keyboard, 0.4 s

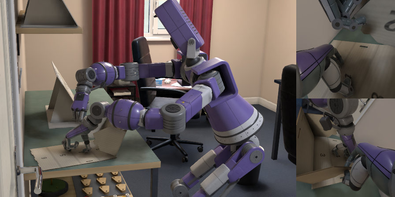R -266 554 1662, 1 100 0, -15 0 -99, 0, tips 14 35 106, 19 52 108, 6 44 63, -10 42 56. L -276 641 1564, 0 100 0, 99 0 -13, 29, tips 16 -16 107, 16 -78 107, 6 -44 74, -10 -41 66. Base. Camera 1460, 1 25 97, 100 -3 0

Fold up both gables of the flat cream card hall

R> d49 r19 w24 q1 thumb 1 1 0 index -1 0 1 middle 0 1 0 ring 0 1 -1
